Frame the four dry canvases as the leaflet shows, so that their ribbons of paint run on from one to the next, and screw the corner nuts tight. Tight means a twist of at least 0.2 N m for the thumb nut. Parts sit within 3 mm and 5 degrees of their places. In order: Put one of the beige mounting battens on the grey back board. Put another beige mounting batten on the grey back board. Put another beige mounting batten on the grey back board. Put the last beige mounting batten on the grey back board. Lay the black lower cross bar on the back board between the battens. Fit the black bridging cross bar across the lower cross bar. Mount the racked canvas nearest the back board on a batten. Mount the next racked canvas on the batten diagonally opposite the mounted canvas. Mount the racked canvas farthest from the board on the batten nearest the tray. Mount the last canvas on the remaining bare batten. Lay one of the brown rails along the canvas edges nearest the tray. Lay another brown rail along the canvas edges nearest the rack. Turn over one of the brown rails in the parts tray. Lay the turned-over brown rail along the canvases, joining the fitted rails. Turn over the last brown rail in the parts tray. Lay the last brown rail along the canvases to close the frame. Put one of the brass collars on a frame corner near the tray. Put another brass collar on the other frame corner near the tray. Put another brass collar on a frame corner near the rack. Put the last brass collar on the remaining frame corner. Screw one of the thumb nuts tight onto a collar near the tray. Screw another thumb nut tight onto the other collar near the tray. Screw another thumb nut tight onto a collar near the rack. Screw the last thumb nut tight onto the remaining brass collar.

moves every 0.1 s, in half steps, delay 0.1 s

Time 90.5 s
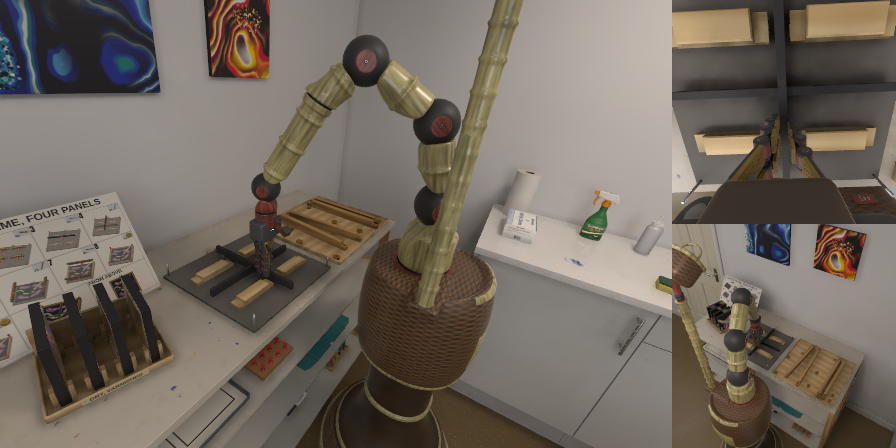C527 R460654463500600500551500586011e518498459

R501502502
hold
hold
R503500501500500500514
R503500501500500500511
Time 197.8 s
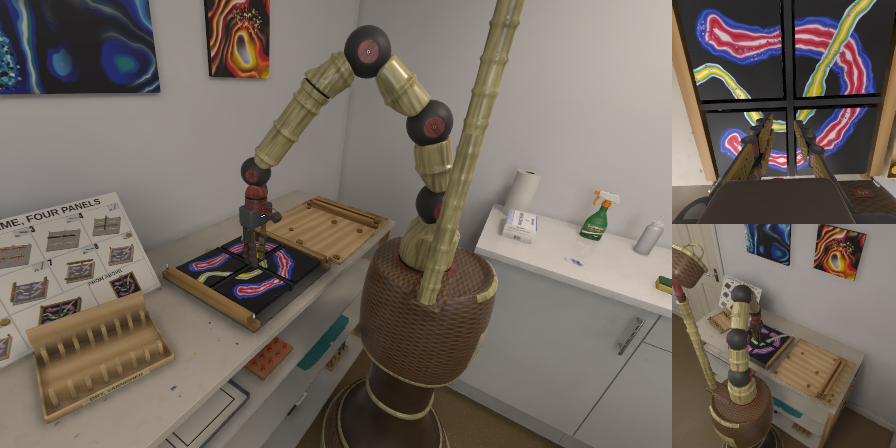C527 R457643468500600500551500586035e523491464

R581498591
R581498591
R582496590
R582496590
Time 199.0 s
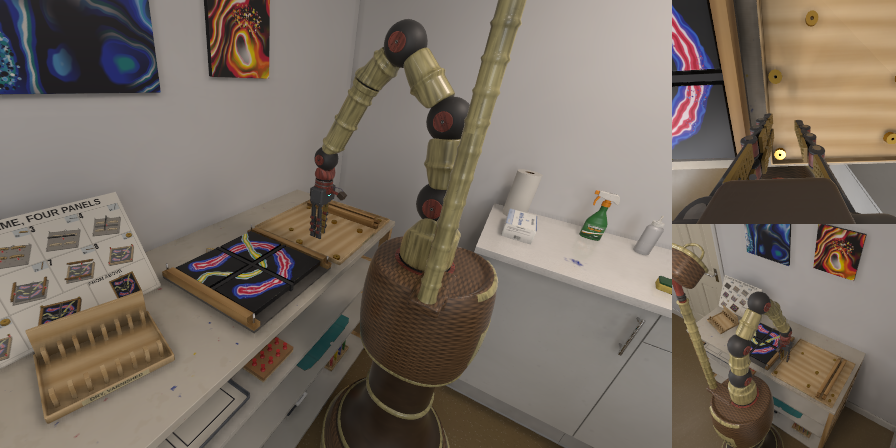C527 R502643519500600499551501586035e546485486

R581496591
R581496591
R581498591
R582496592
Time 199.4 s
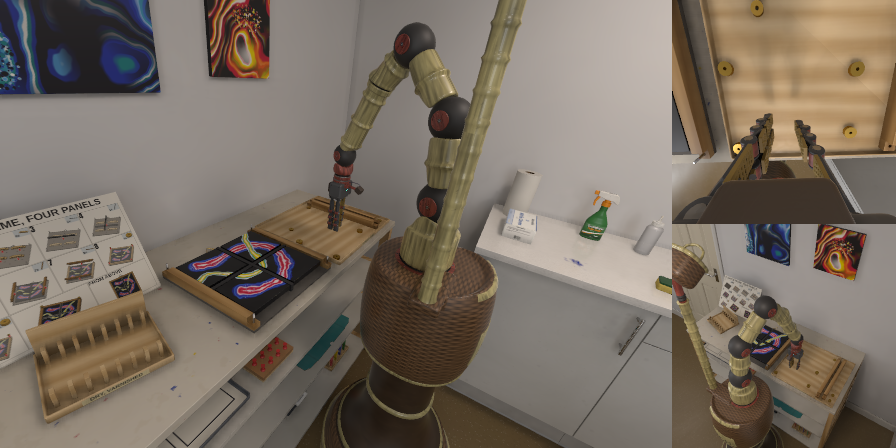C527 R518643536500600499551501586035e553485494

R581498591
R581496591
R581498591
R581496591
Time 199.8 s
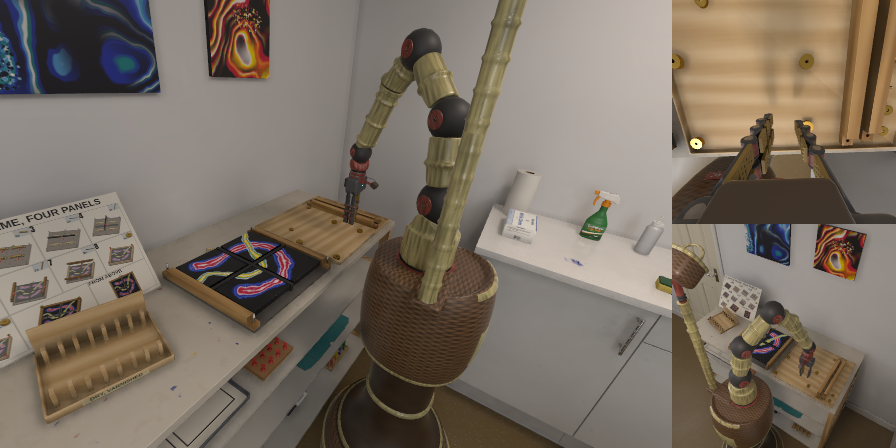C527 R534643554499600499551501586035e560487503

R580498586
R574496581
R559496564
R542496546
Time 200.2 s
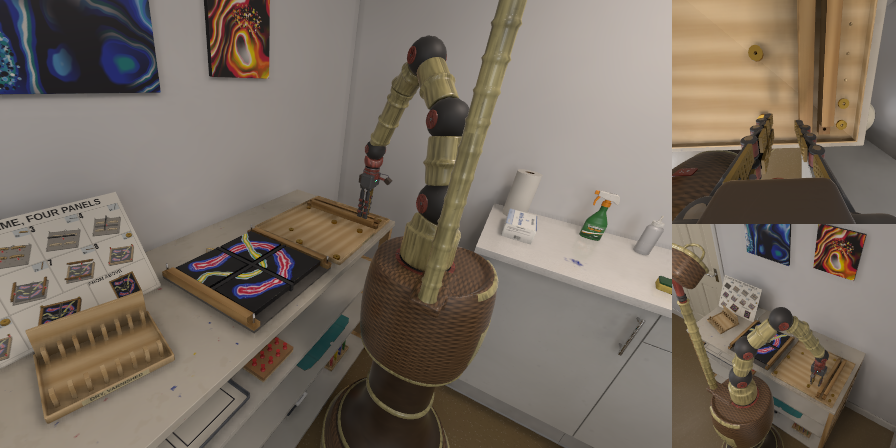C527 R551643573499600499551501586035e569490513

R523496524
hold
R500496500
hold
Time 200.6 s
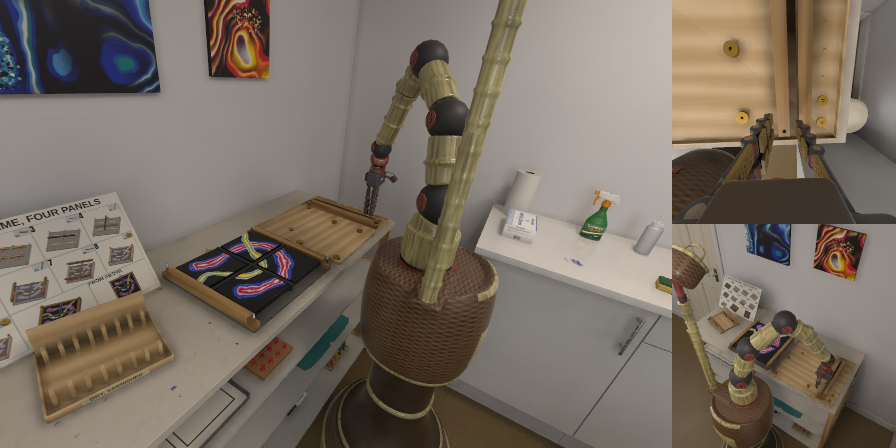C527 R555643578500600500551500586035e570491515

hold
hold
hold
R499496496
hold
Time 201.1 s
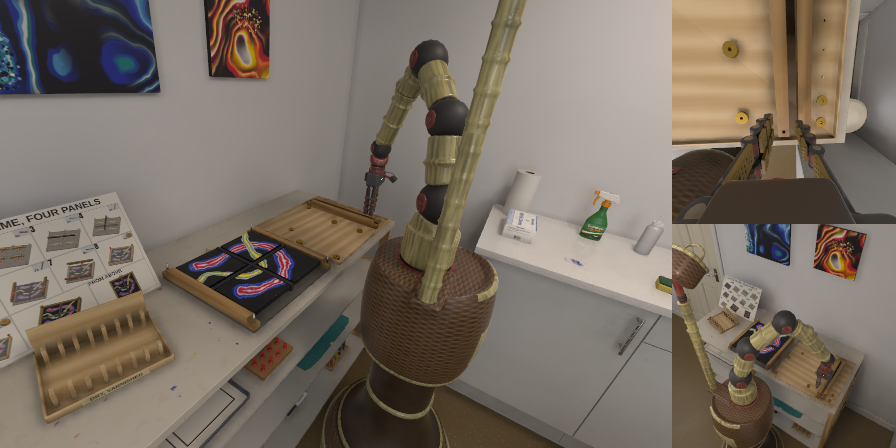C527 R555643578500600500551500586035e570491515

R499496496
hold
hold
R501514497500500500494
R501534497
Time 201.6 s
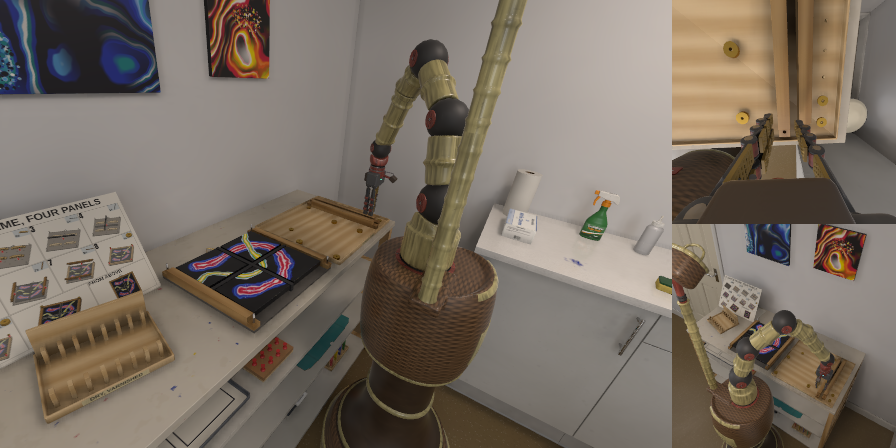C527 R555643578500600500551500586035e569491515

R501548494
R501546497
R502536496
R502524496
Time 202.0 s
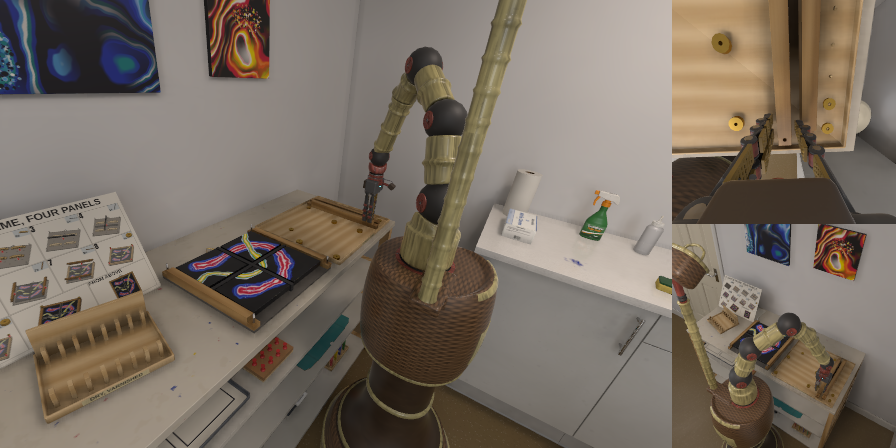C527 R555652578501600500551499586034e568496520

R501520494
R500508500500500500489
R500496500
hold
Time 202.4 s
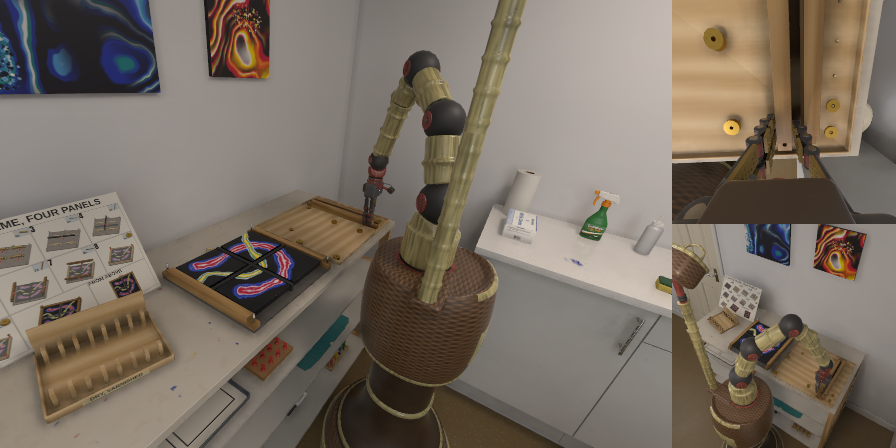C527 R555655578501600500551500586024e568498523

hold
R501494497500500500500
R501496497500500500497
hold
R501496497
R501490497
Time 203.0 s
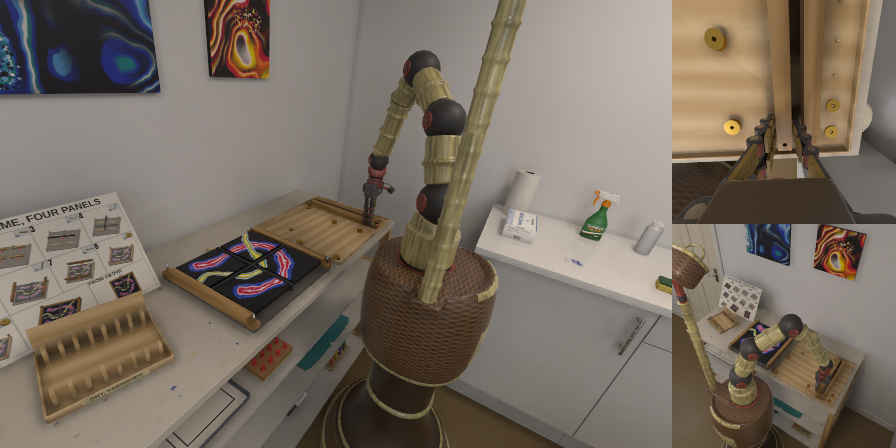C527 R555655577501600500551500586024e568498522

R501470497501500502500
R500444500503500505500
R495414503507502510500
R487396506507502514508
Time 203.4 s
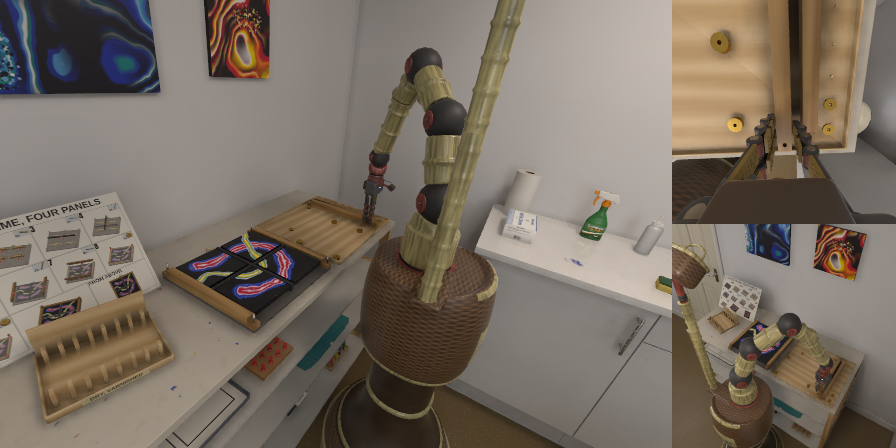C527 R555651578500600501551500586024e569495519

R478386510508500516507
R473386513509500518500
R469386518510500520500
R465388520510500520500
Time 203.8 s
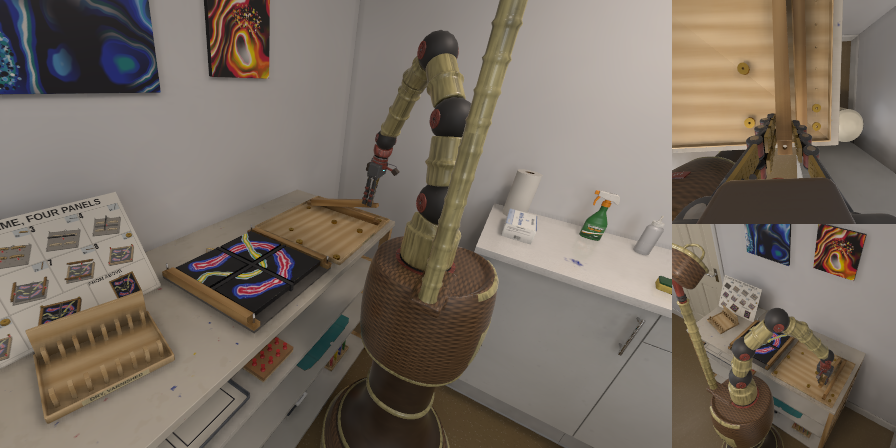C527 R550627580488599508552500586024e574483502

R460390523510500520500
R453396526511500521500
R446400531513500523500
R443404533514500525500
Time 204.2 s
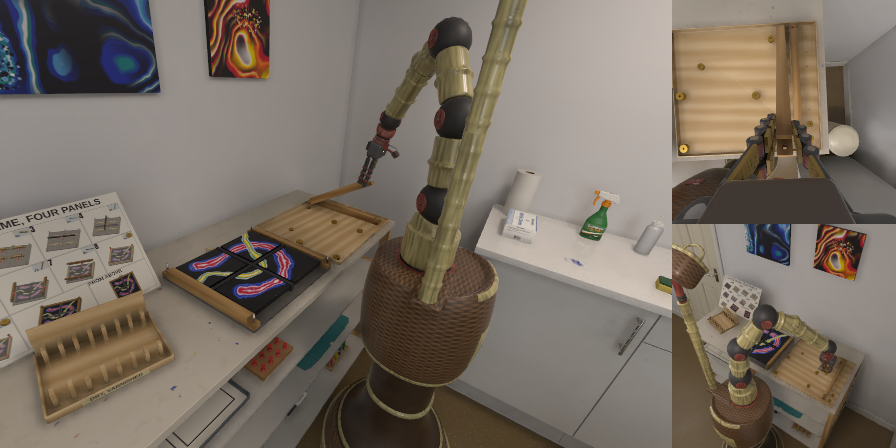C527 R543609585477596514552500585024e576479493

R439408535515500523500
R441416534515498523500
R451434524512498518500
R466450517507500514500
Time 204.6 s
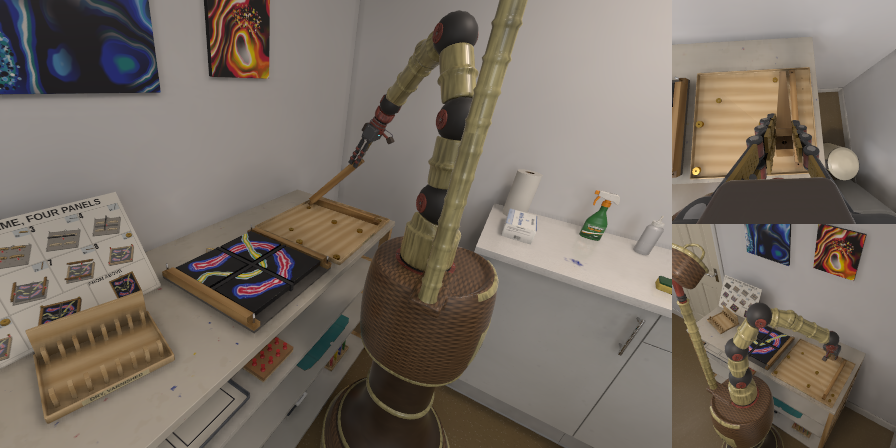C527 R531592592463590523552500585024e576476488

R483472506
R494486502503500505500
hold
hold
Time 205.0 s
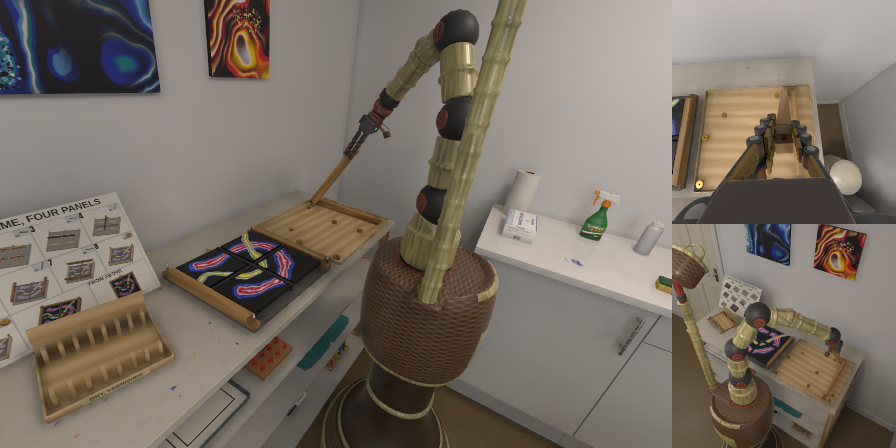C527 R526586595458587526552500586024e576476487

hold
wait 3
R501498494
hold
hold
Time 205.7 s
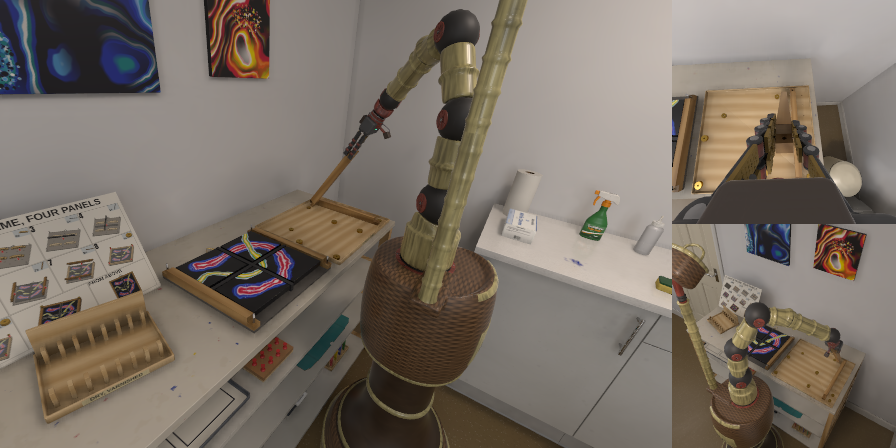C527 R527586594457587526552500586024e577476486

R501496497
hold
R501496497500500500490
hold
hold
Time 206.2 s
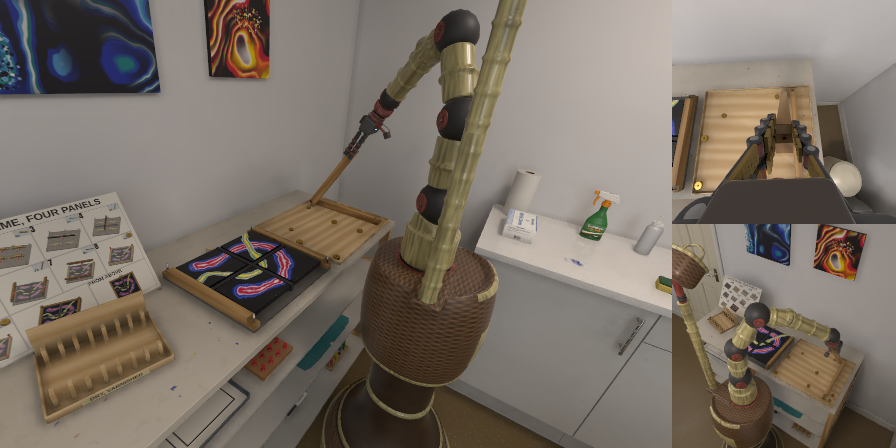C527 R527586595457587526552500586024e576476487

hold
hold
hold
R501484497498500497500
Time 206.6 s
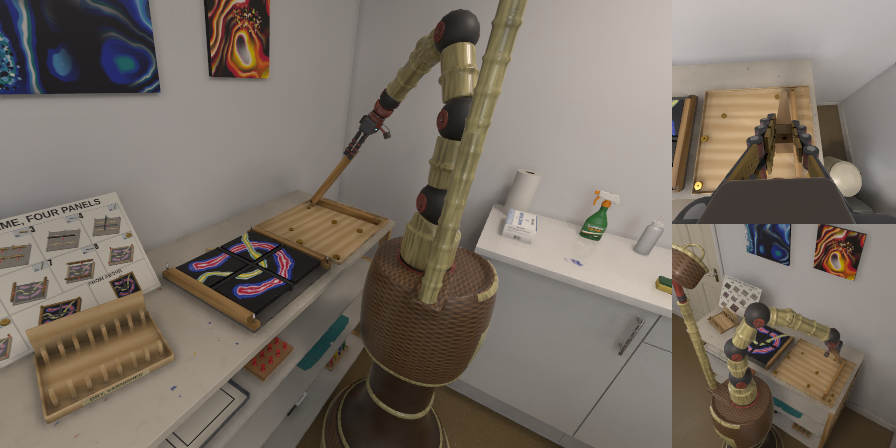C527 R527586595457587526552500586024e576476486

R501460497492500488500
R498438497487500480500
R496430498484500472500
R496438498482500469500
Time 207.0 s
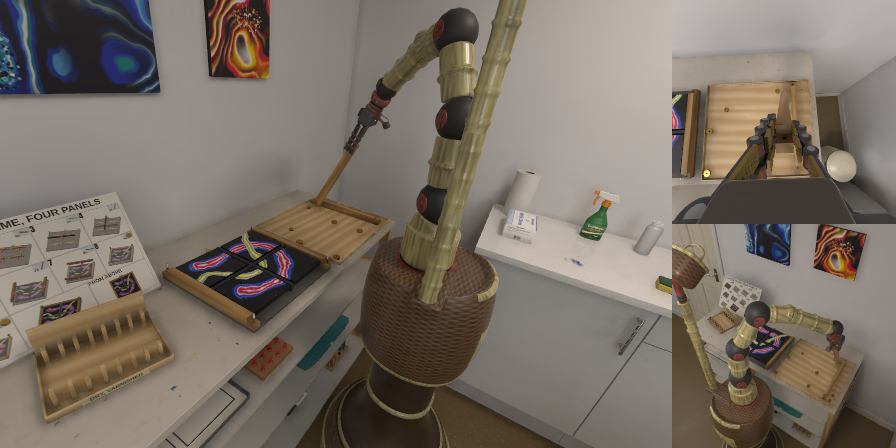C527 R526578594467592520552500586023e575475487

R497450499481500467500
R497466499481500467500
R496478498481500467500
R495488496481500467500
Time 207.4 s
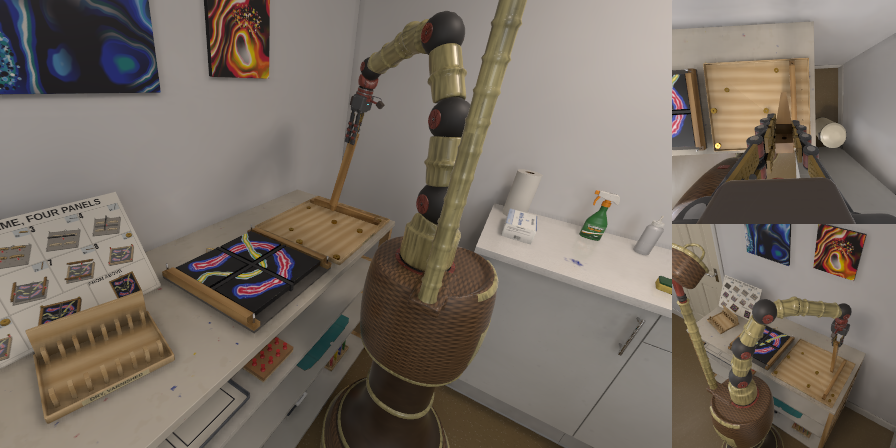C527 R526570595490599506551500586023e570477493

R497494495480500465500
R497504495480500465500
R497514495480500465500
R498528497481500467500
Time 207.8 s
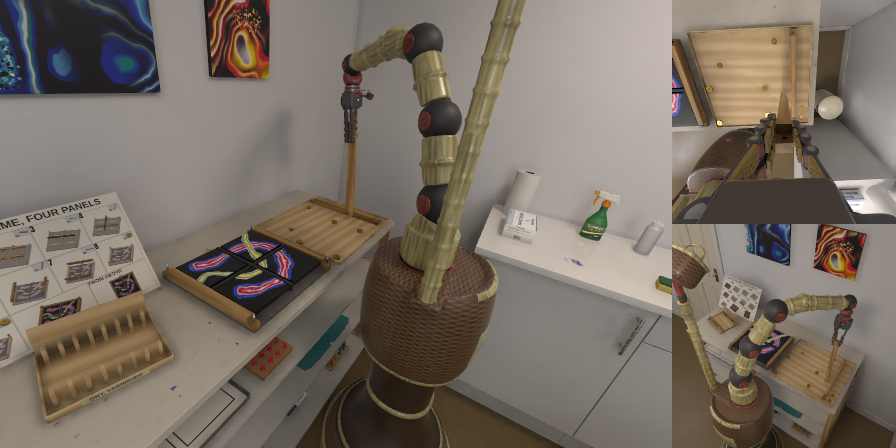C527 R525571595517598490551500586023e558485508

R498538497480500465500
R496542498482500469500
R493542500485500474500
R486538504490500485500
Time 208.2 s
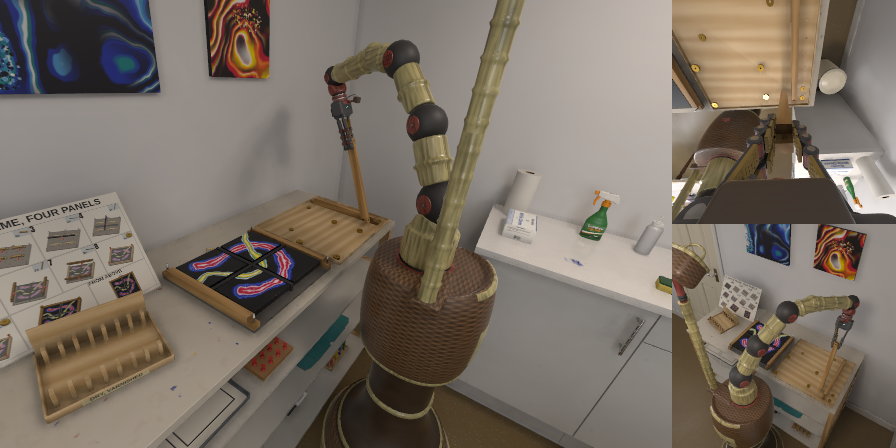C527 R524579595538590478551500586023e548495520

R476536511497500495500
R466534517502500503508
R461534521505500508500
R454546525509500513500
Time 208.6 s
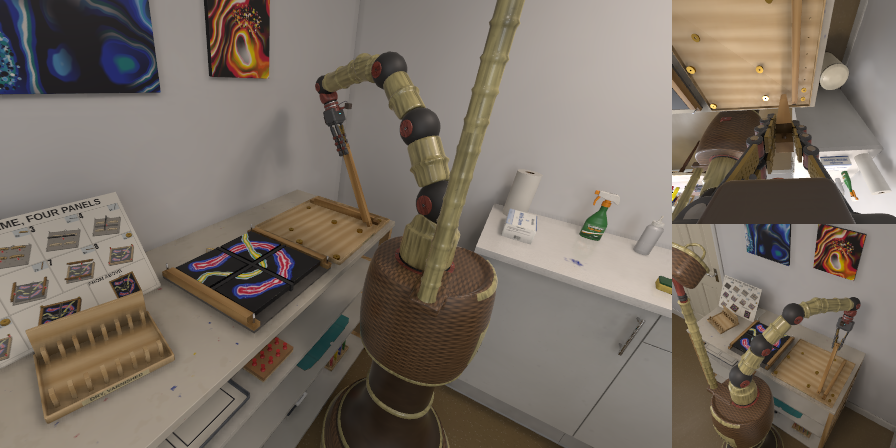C527 R518585598540589476551500586024e544501525

R448558529510500520500
R441572531514500525500
R435580535517500530500
R435584535521500532500
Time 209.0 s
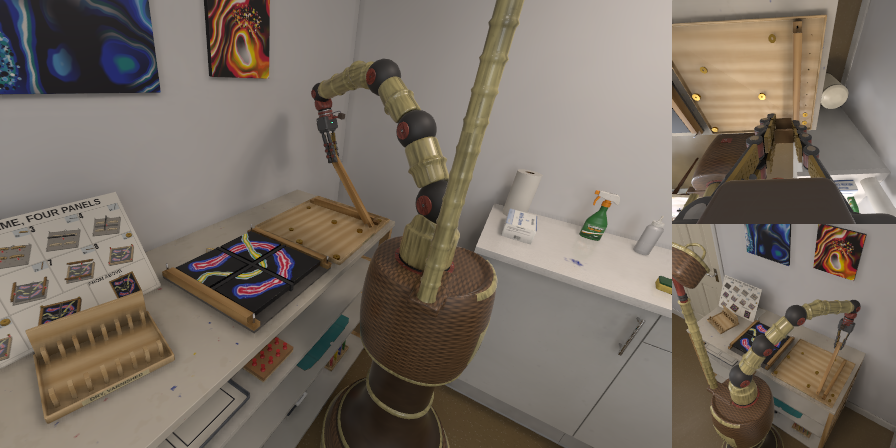C527 R506599606526595484552500586024e540507529

R438592533522500533500
R446600528521500532500
R454604525516500528500
R463608520511500521500
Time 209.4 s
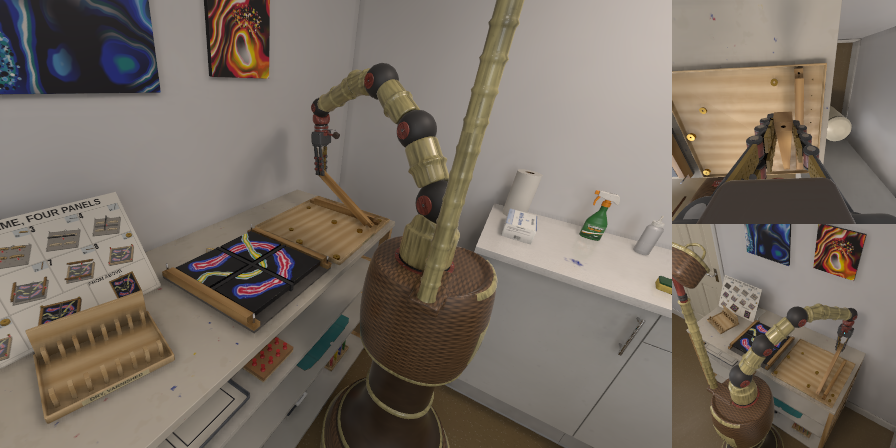C527 R494619613507600496552500586024e540511531

R470608517509500513500
R478602510505500508500
R484582505
R493562500
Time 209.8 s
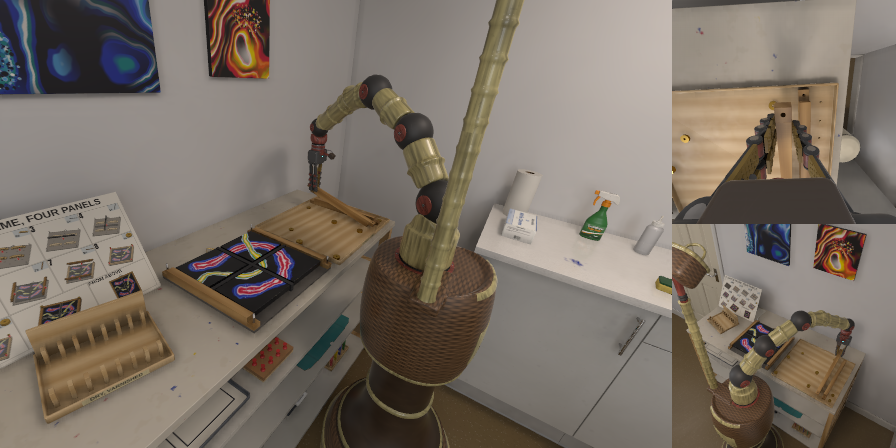C527 R490638616501600499552501586024e537518535

R497548499
R499542498
R499540498
R501540497
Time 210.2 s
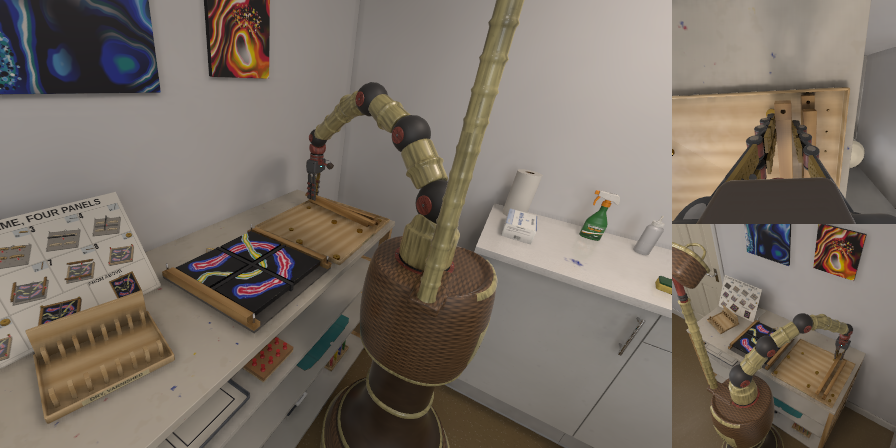C527 R489650616500600499552500586024e535525539

R501538497
R502528496
hold
R502500496
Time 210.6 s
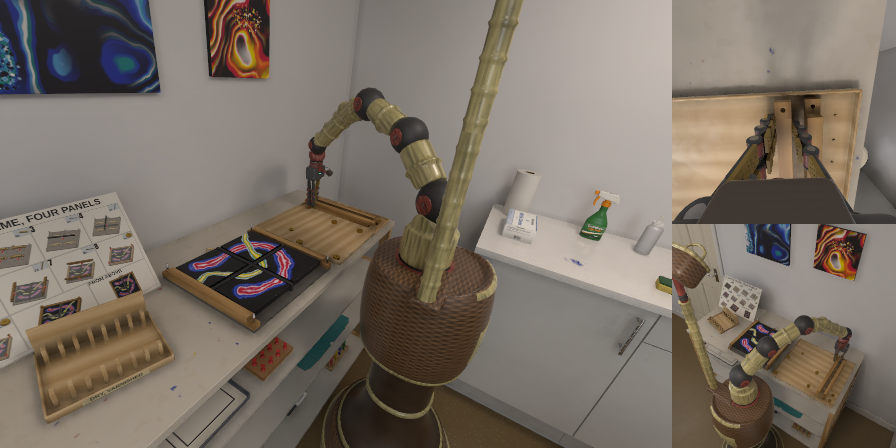C527 R489655616500600499552500586024e534528540

hold
hold
R502500496500500500515
R502500496500500500509
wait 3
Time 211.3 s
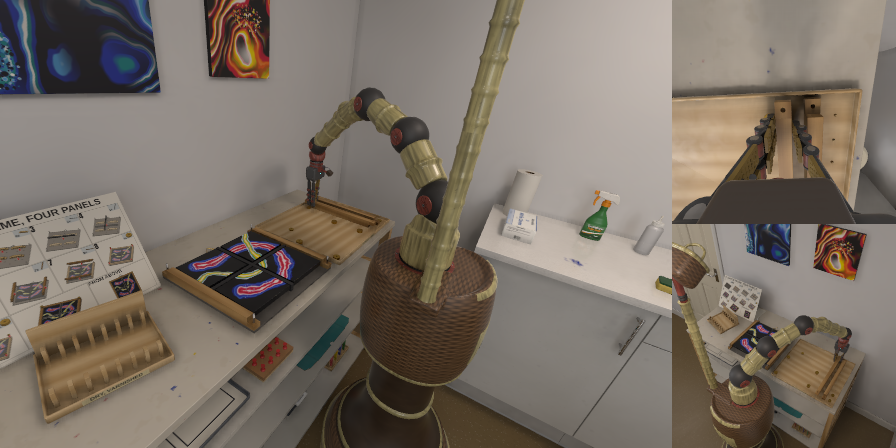C527 R489656616500600500552500586025e534528540

hold
R501494497502500499500
R501494497
R501482497
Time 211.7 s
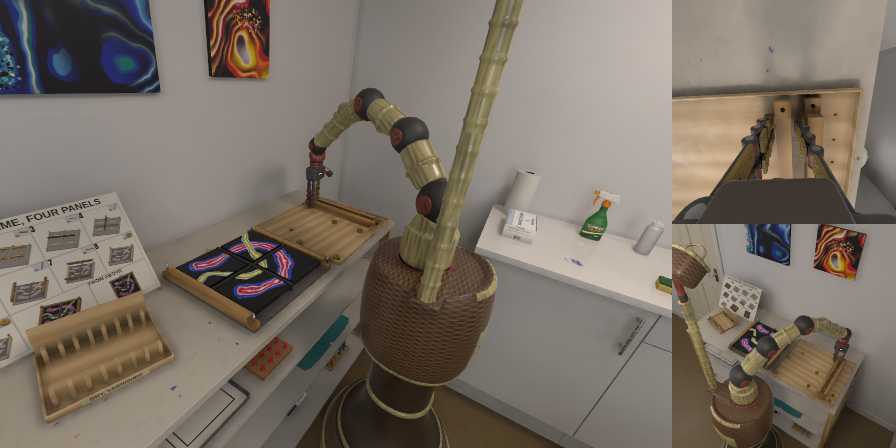C527 R489656616500600500552500586033e534528540

R501456497
R515436490500500500497
R542430473500500500497
R571446456500500500497
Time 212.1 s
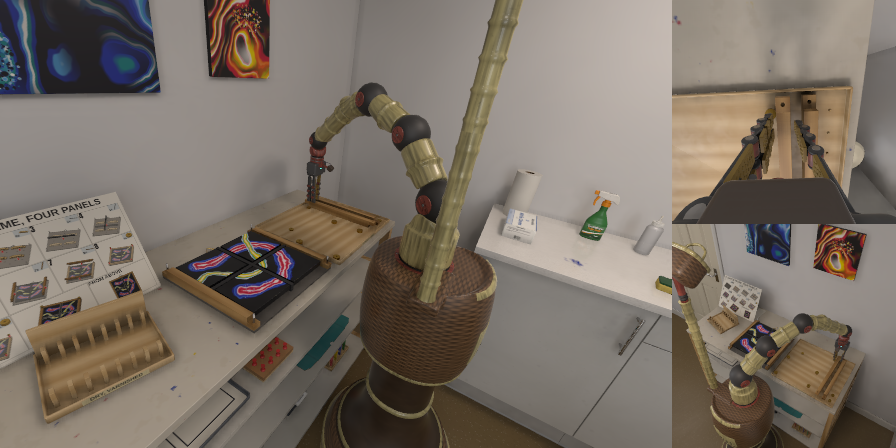C527 R492647614500600500552500586033e537521536

R588470445
R598492438
R599498440
R599496440
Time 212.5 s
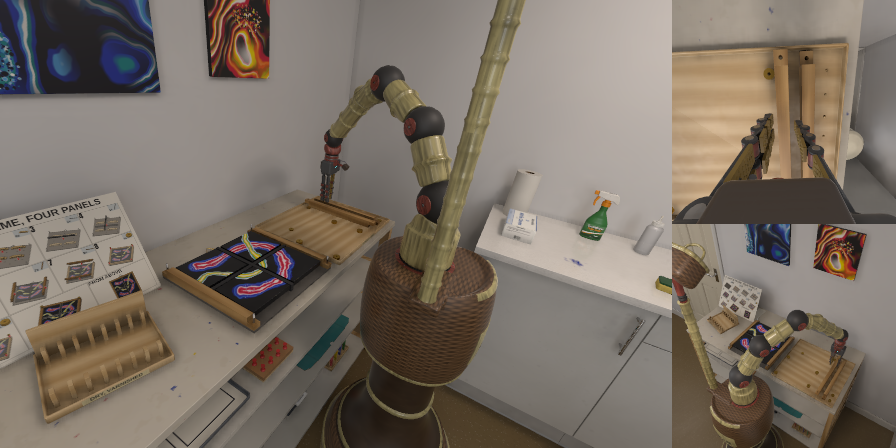C527 R511643603500600501552500586033e547508529

R598496438
R598498438
R595496440
R583498448
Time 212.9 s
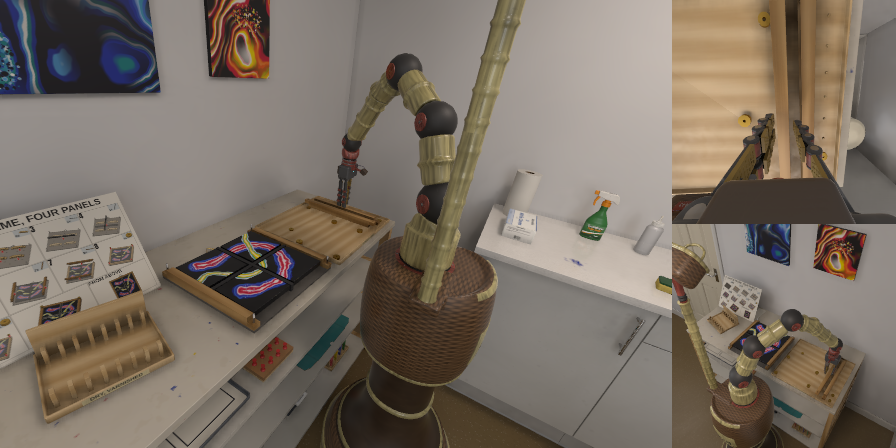C527 R530643591500600501551500586030e557499522

R563496461
R539498475
R517496489
hold
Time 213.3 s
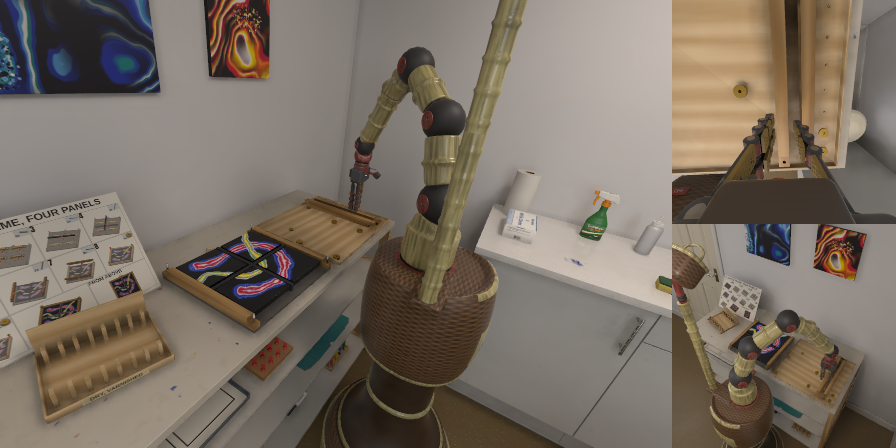C527 R539643586500600500551500586030e562496519

hold
hold
hold
hold
R479502509500500500504
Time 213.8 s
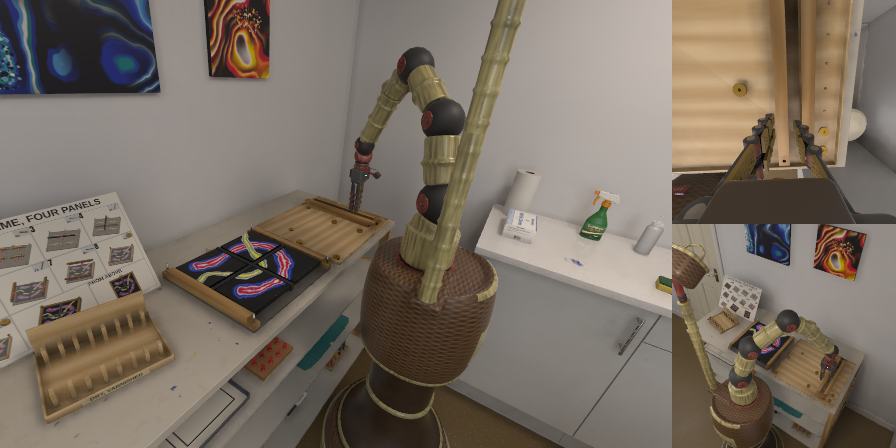C527 R539643586500600500552500586030e562496519

R457508521
R435516533
R429518537
R432522535
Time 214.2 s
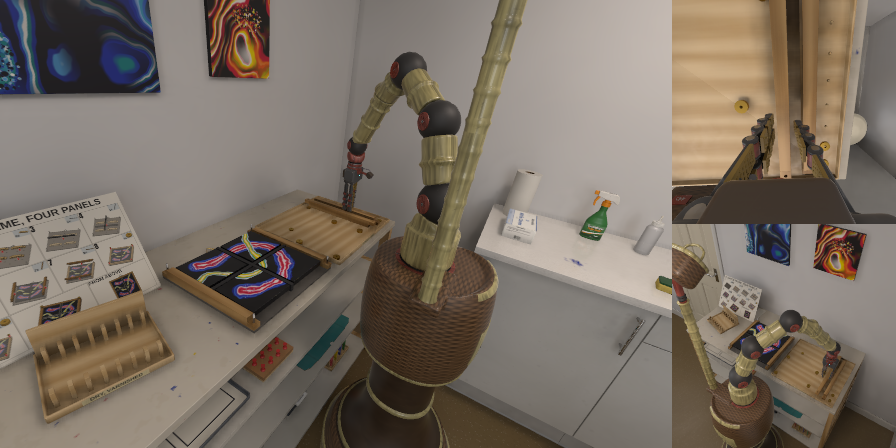C527 R530646591501600500552500586034e558500522

R445522529
R467524515
R489522505501502502500
R501516497
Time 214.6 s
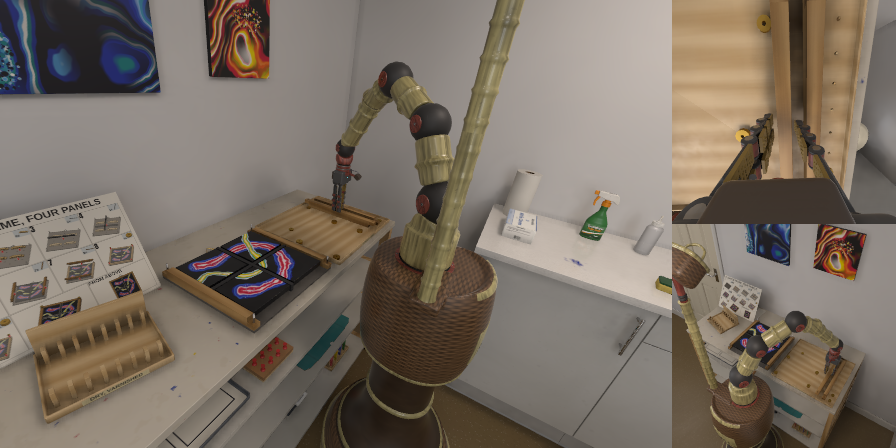C527 R520652596501600499552500585034e550508529

hold
hold
R501496497500500500478
hold
hold
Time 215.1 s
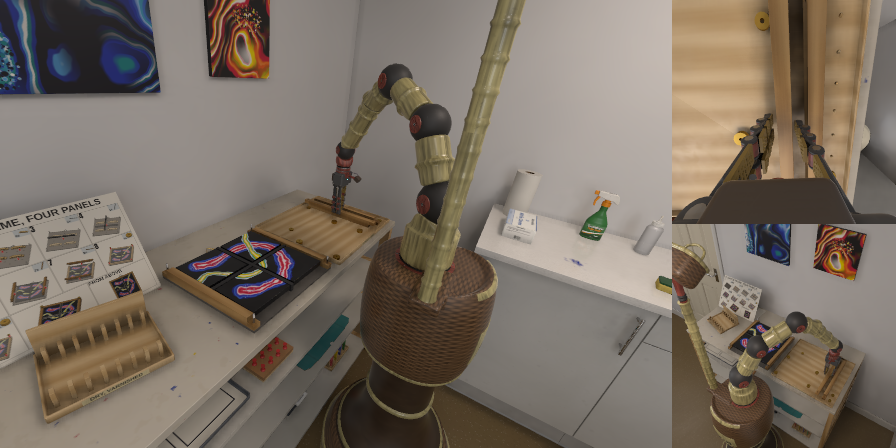C527 R520653596501600499552500585034e550509529

hold
hold
hold
hold
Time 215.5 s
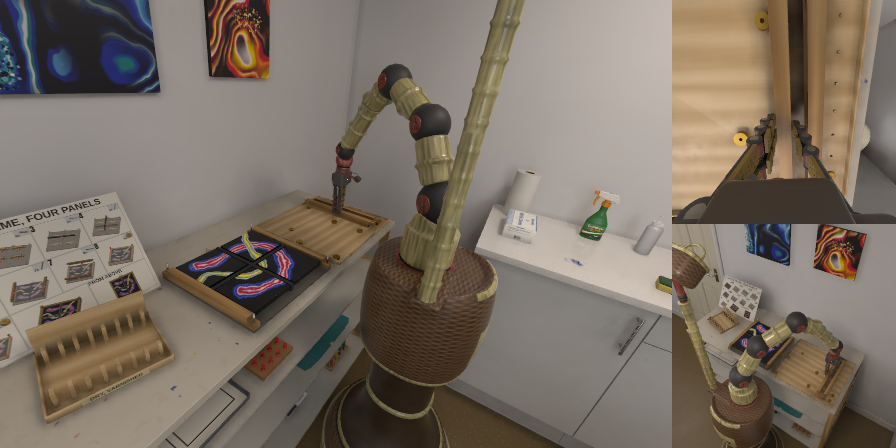C527 R520653596501600499552500585024e550509529

hold
hold
hold
R502470496
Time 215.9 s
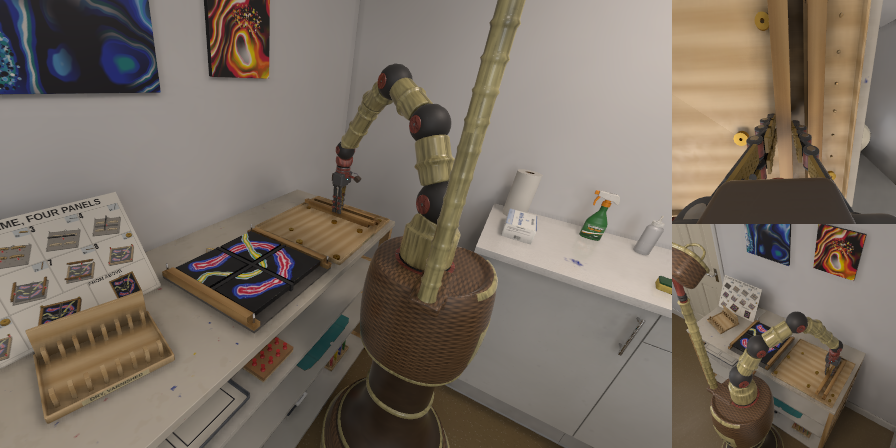C527 R520653596501600499552500585024e550509529

R498442494
R488416486501504502500
R475416469500508500500
R453440447500518500500
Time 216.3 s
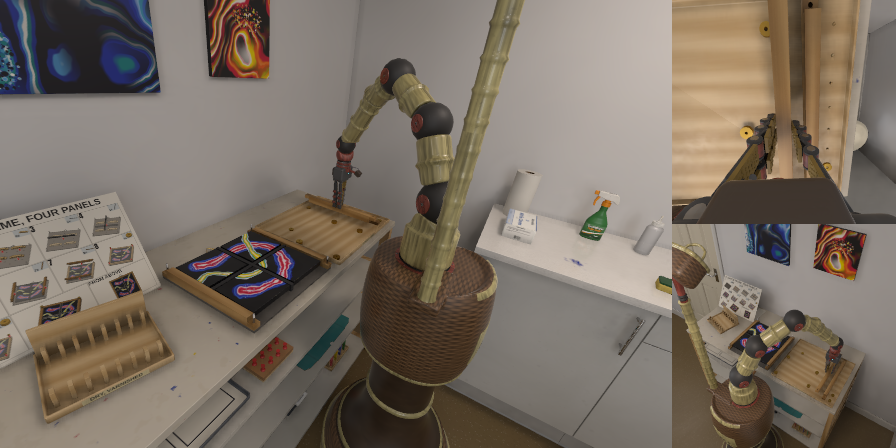C527 R519642595500600500554500584023e552501522

R438470431500524500500
R429494420499528498500
R427494421500528500500
R429496420498528501500
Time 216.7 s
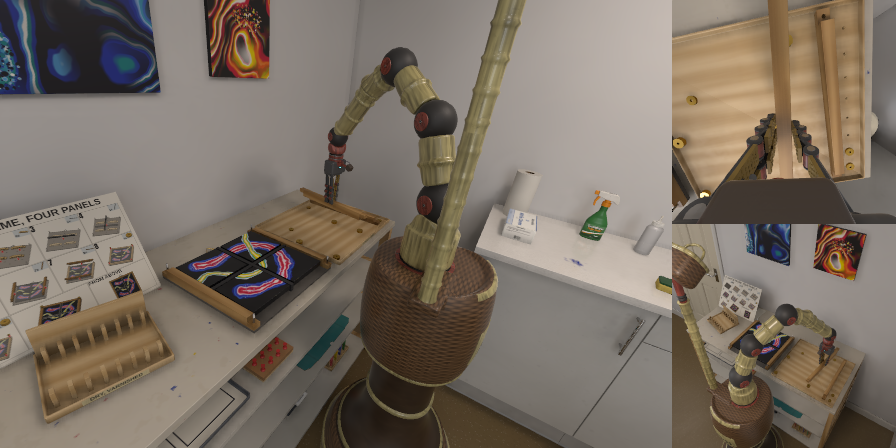C527 R506637581501600500567499574023e546497514

R431494421499528503500
R431496421499528503500
R429494420499528503500
R429494420498528501500
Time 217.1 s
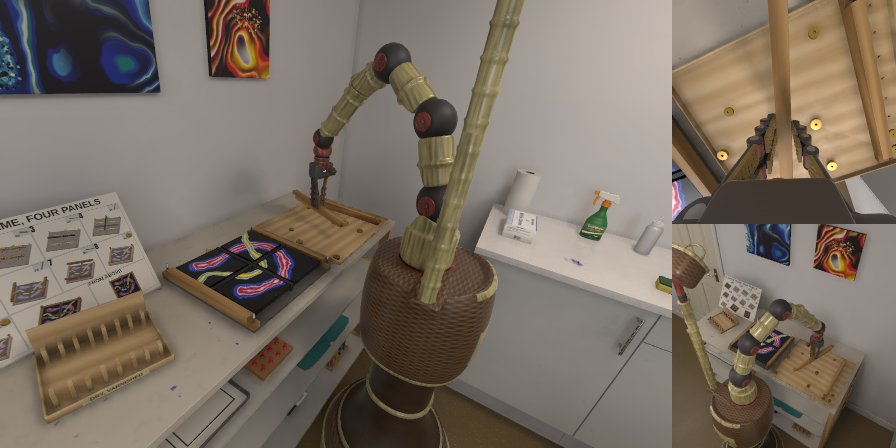C527 R492637566501600501580499559023e540496506

R430496419498528501500
R431498421498528501500
R431496421499528503500
R430496422499528503500
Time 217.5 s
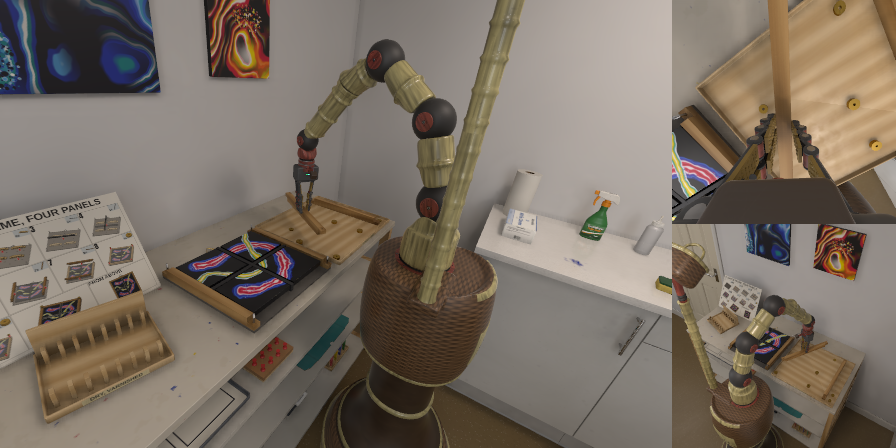C527 R480637552501600500590499544023e536495501

R430494422499528503500
R430496422498528501500
R430496422498526501500
R430498422498526501500
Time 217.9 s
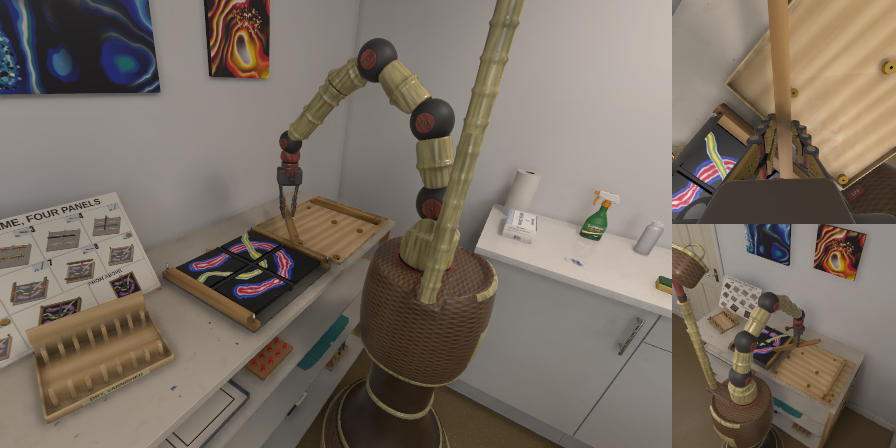C527 R464637535501600501597499523023e527496492

R431496423498528501500
R433494422498528501500
R433494422499528503500
R431494423501528502500
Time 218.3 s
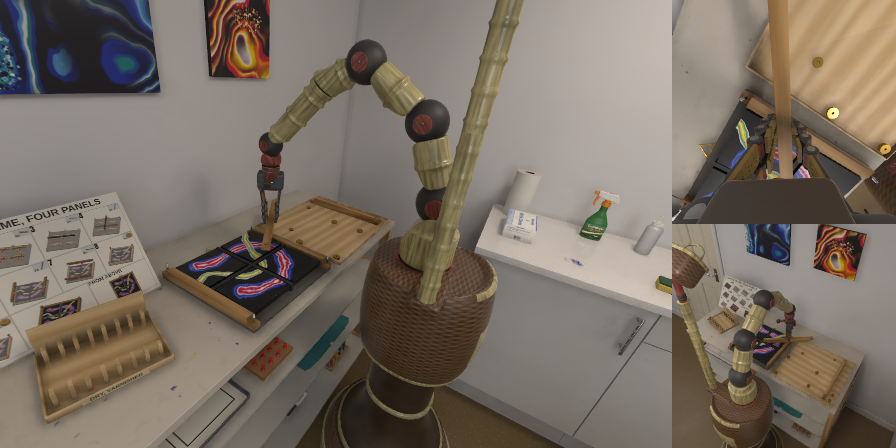C527 R451637521501600500600499507023e522498487

R432496425500528500500
R432496425498528501500
R431496423498528501500
R431494423499528503500
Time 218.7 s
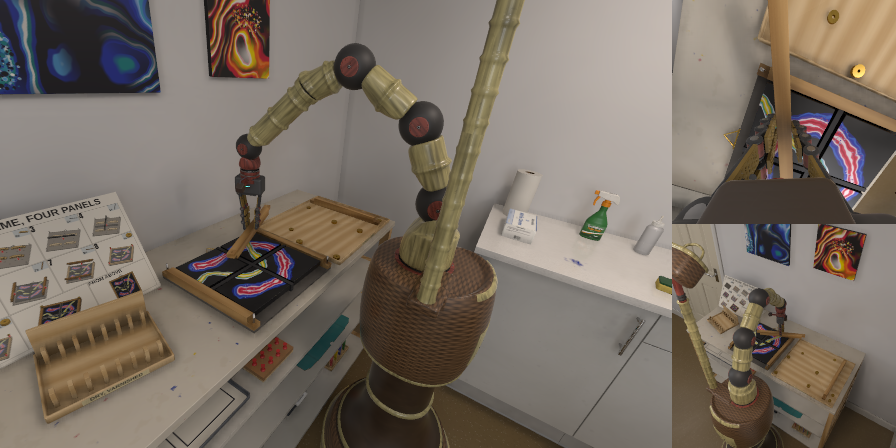C527 R435637504501600501599499484023e512502478

R433496422499528503500
R434494424499528503500
R434496424498526501500
R433496427498526501500
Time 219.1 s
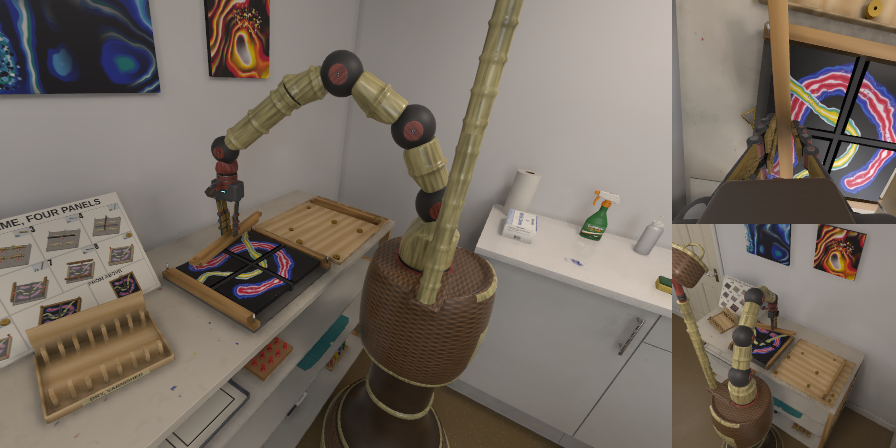C527 R422637490501600501594499467023e506506473

R437496429498526501500
R451500443499522503500
R467502460499514503500
R486502483
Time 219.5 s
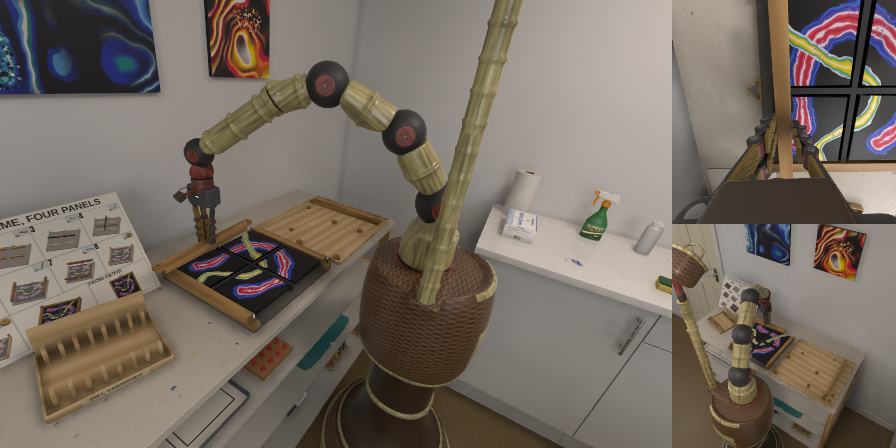C527 R408638476501600501587499450023e498514465

hold
hold
hold
hold
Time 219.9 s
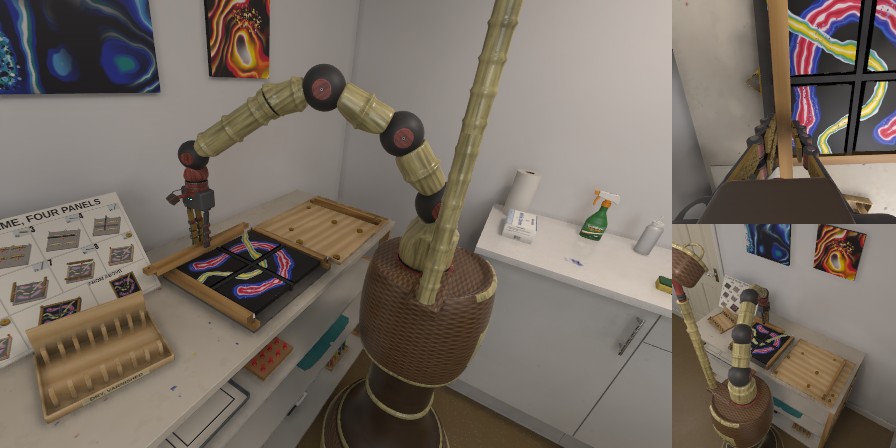C527 R407638474501600500586500449023e497514465

hold
hold
R504494502
R505494504
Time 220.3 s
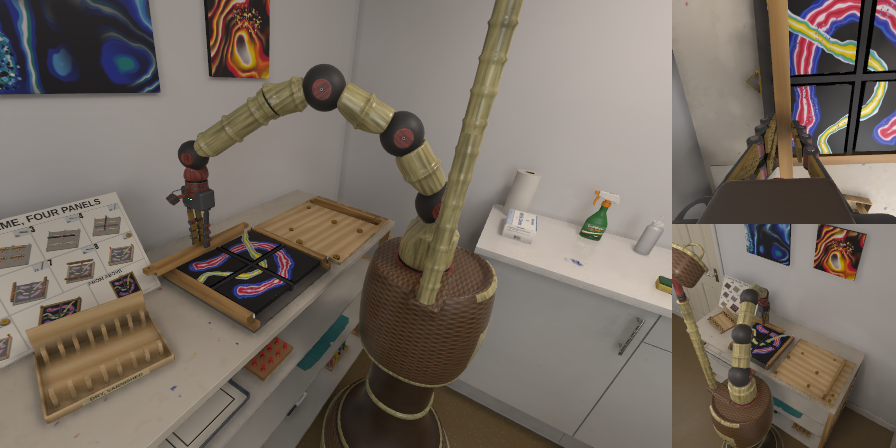C527 R407639474501600501586499449023e497514465

hold
hold
hold
R505496526
